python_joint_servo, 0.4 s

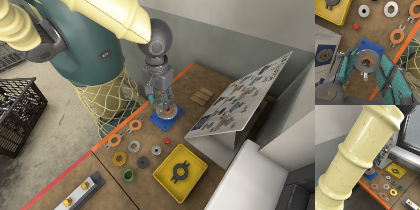R joints 147 13 34 116 -38 -48 -48, 622 -32 180, 0 0 -100, -99 -17 0, 50. Torso joints 610. Base. Camera 874 -261 588, -47 40 -79, 71 70 -7
arm.servo_j([2.569, 0.219, 0.593, 2.020, -0.660, -0.837, -0.831])
arm.gripper.move(0.050)
torso.move(0.610)
base.move(0.000, 0.000, 0.000)

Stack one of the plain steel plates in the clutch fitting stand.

arm.servo_j([2.565, 0.152, 0.653, 2.014, -0.626, -0.826, -0.770])
arm.gripper.move(0.044)
